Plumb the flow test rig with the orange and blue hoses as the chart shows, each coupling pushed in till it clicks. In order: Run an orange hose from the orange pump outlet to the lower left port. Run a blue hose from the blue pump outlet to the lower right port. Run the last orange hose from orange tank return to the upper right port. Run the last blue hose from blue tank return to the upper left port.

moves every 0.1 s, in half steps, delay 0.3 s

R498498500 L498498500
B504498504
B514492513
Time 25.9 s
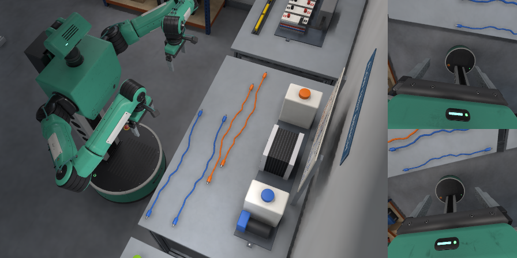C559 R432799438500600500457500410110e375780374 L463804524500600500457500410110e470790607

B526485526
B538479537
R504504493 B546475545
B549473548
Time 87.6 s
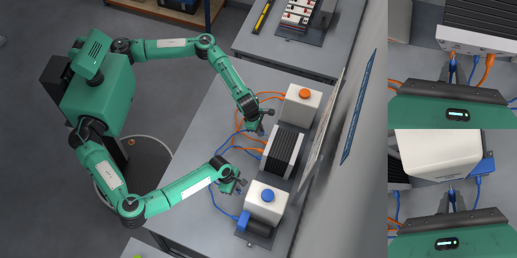C559 R527862385536592485459501409017e427796347 L558862458536592484459500409017e493807549

L500500502
hold
R498498502 L498500502
hold
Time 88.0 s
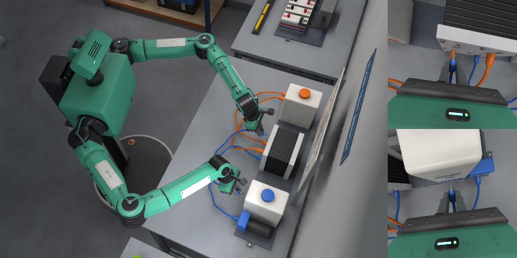C559 R527861385536592484459500409017e428796347 L558862458536592484460500409017e493807549

hold
R498498502
hold
R500498500 L500496500
R502496498 L505494497
R506496499 L509494496
R509496498 L509496496
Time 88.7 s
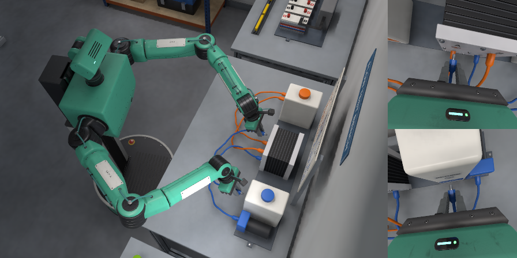C559 R527862385536592484459500409017e428796347 L558862458536592484460500409017e493807549

R509496498 L507496497
R509496498 L507496497
R509498498 L507496497
R509498498 L507496497
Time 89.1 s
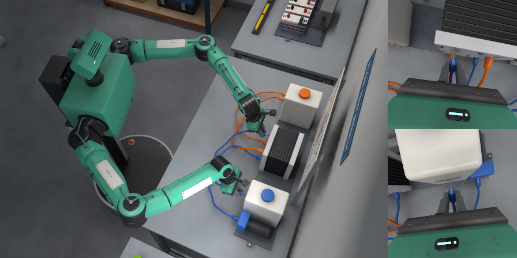C559 R528861384536592484459500409017e428796347 L560861457536592484460500409017e493807547

R509498498 L509496498
R509498498 L507496495
R509498496 L509494494
R511498494 L511496494
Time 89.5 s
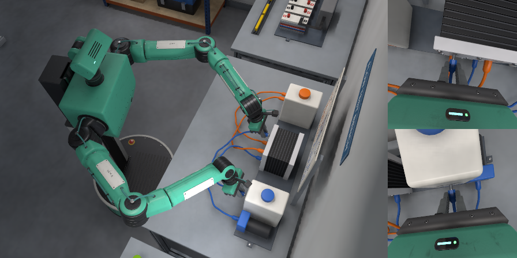C559 R531861383536592484459500409017e430796348 L562861456536592484460500409017e493807544

R513498495 L511494494
R514500493 L511494494
R516500491 L514494493
R518500491 L516494493
